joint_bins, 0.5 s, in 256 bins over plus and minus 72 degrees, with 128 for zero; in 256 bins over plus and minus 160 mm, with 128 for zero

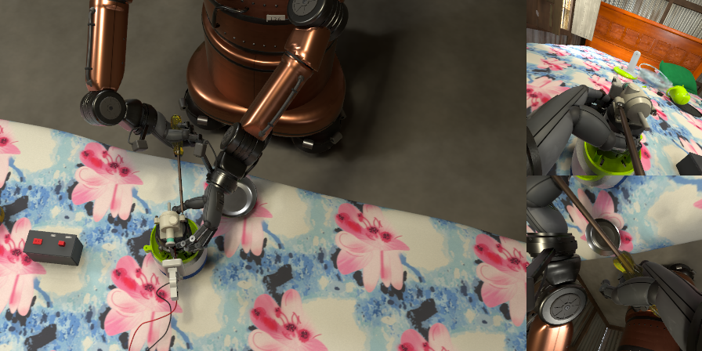R joints 9 88 10 34 16 80 60, 568 -6 174, -36 93 -3, 1 -3 -100, 0, tips 29 46 96, 17 34 55, 5 33 55, -7 29 51. L joints 10 103 35 33 -31 -20 44, 773 -6 138, 55 -76 -34, -81 -59 -1, 56, tips 12 -4 105, 17 -72 105, 3 -72 105, -11 -76 103. Torso joints 8. Camera 1172 264 1273, -44 -11 -89, -25 97 1

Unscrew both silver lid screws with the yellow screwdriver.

124 124 124 133 124 121 131 0 128 128 128 128 128 128 128 128 128 128 128 128 128 128 128 128 128 128 128 129 128 128 128 128 128 128 128 128 128 128 128 128 128
